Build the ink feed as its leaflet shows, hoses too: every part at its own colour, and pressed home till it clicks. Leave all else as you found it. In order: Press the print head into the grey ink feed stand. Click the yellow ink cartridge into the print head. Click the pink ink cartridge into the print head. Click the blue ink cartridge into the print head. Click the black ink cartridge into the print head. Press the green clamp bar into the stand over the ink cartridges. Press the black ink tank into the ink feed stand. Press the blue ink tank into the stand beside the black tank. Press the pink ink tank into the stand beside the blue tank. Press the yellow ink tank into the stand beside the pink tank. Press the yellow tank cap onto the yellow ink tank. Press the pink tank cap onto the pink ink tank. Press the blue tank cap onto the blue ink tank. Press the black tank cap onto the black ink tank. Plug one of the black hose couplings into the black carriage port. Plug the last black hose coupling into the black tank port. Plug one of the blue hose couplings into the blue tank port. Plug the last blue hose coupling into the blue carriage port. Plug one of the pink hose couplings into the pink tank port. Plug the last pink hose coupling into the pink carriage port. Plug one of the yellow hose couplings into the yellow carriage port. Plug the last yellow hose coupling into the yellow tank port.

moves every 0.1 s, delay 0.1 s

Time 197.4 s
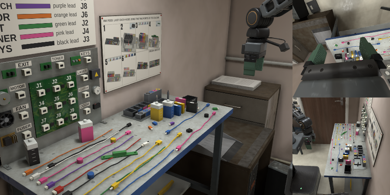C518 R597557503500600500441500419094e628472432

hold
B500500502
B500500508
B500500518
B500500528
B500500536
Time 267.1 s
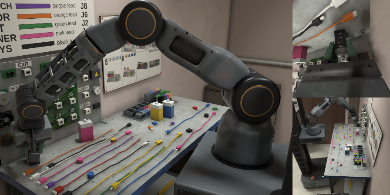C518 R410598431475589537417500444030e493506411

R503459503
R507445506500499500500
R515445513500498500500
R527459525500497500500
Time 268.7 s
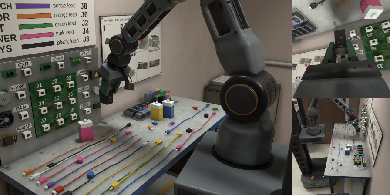C518 R463571492466589530433500426030e532477431

R533500555500495500500
R531501556500495500500
R528512551501495499500
R522530540501496500500
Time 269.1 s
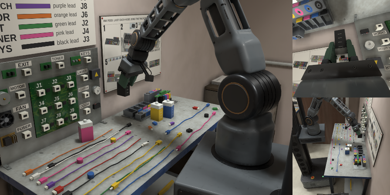C518 R477571515464589527438499421030e536480441

R513541525501497500500
R504540511
R499530501
R498517498
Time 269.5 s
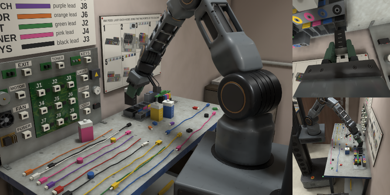C518 R481587524463589527441500419030e534488453

R498506498
R499501499
hold
hold
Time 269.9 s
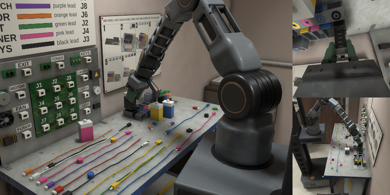C518 R481589524463589527441500419030e532490455

R500502499500499500500
R501505498
R501507498
R500507499
R499505500
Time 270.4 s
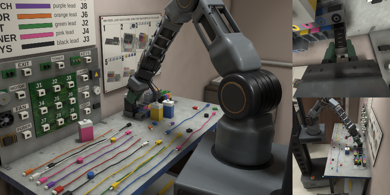C518 R481591523463589527442500419030e532490456

hold
hold
hold
hold
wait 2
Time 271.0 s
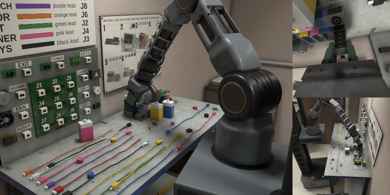C518 R481593523463589527442500419030e532491456

hold
R499506499
R499513499
R499515499
R500511499499499500500
hold
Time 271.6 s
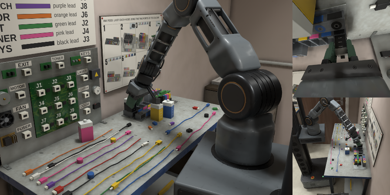C518 R481597523463589527441500419030e530493458

R500503499
hold
hold
R500504499500500500514
R500504499499500500511
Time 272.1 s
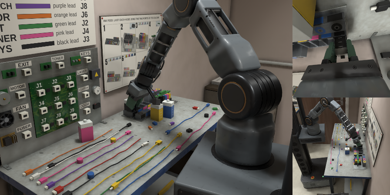C518 R481597523463589527442500419030e530493458

hold
hold
R499503500
hold
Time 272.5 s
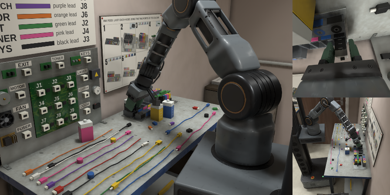C518 R481598523463589526442500419041e530493459

R500499500
hold
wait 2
R500487501
R500474502
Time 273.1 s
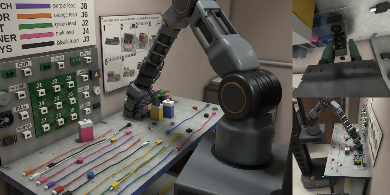C518 R481598523463589526442499419041e530494459

R501466501500501499500
R503468500500504499500
R513475501497514497500
R524483501494524494500
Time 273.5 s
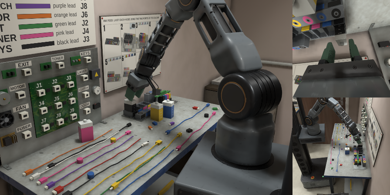C518 R481586524464589527440500420041e533488453

R532490501491533493500
R536493501489539493500
R537496500488542493500
R538496500487542495500
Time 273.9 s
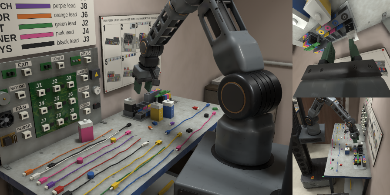C518 R493580524484595527412499453041e536484450

R538499499487542497500
R538502498487541500500
R534505499487538502500
R530508500488534503500
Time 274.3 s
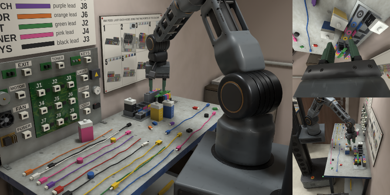C518 R509580523501599513401499513041e539485452

R521515501492523502500
R512519500496513501500
R505514499
R501507500
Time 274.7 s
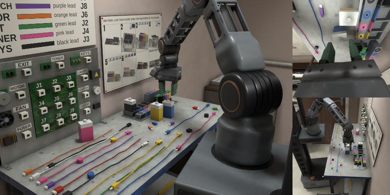C518 R519585523500600500412500547041e542488457

hold
hold
hold
hold
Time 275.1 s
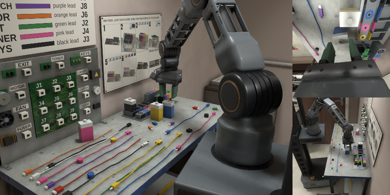C518 R519587523500600500412500548041e542488458

R500500500500500500515
R499501501
R499511500
R499521499500499500500
R500525498
R500522499
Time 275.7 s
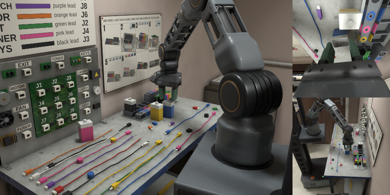C518 R519591523500600500412500548047e541490460

R500513499
hold
hold
hold
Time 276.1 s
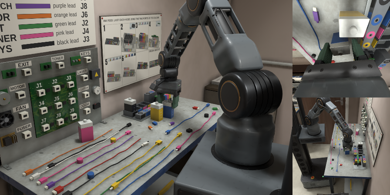C518 R519597523500600500412500547056e540492462

R500500500500500500460
R500500500500500500460
R500500500500500500460
R500500500500500500460
R500500500500500500460
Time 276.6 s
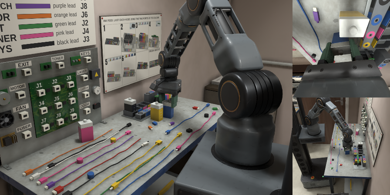C518 R519597523500600500412500547044e540492462

R500500500500500500490
R500498500500500500490
R500487501500500500490
R500473501
R498459501
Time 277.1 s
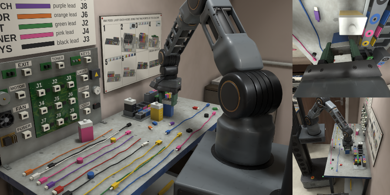C518 R519594523500600500412500547044e541491461

R494450501500501500500
R485450505500502500500
R474459508500503500500
R458476513500504500500
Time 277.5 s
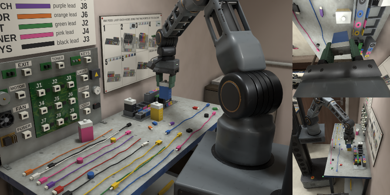C518 R515574524500600500413500549044e542485454

R448491515500505500500
R445501515500506500500
R449508513500506500500
R463524510500504500500
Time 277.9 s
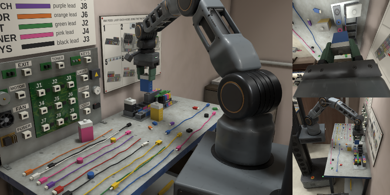C518 R494571530500600500417500556044e533492459

R476540508500503501500
R488542505
R496532502
R500518500
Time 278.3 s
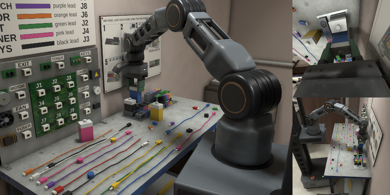C518 R484585533500600500419500559044e526503465

R501509499
hold
hold
hold
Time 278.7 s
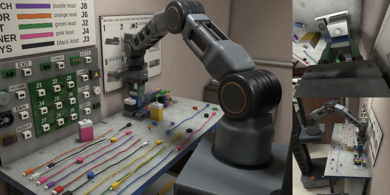C518 R484589533500600500419500559044e525505466

R499502500
R499505499
R499507499
R500507500
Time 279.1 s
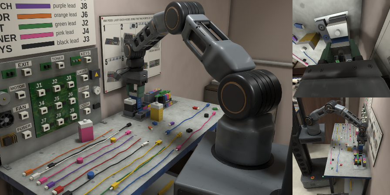C518 R484590533500600500419500559044e525505467

R500505500
R500502500
hold
hold
R500507500
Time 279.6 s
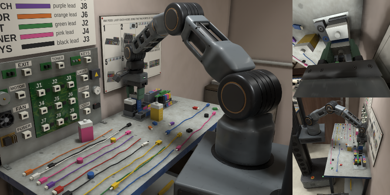C518 R484592533500600500419500559044e524506467

R500514500
R500514500
R501509500
hold
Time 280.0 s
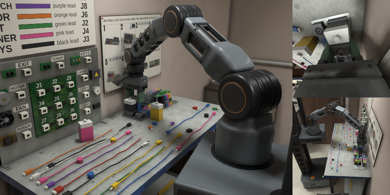C518 R484596533500600500419500559044e524508468

hold
R500504500500500499514
R500504500500500500512
hold
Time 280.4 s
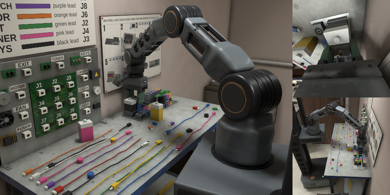C518 R484596533500600500419500559044e524508468

hold
hold
hold
hold
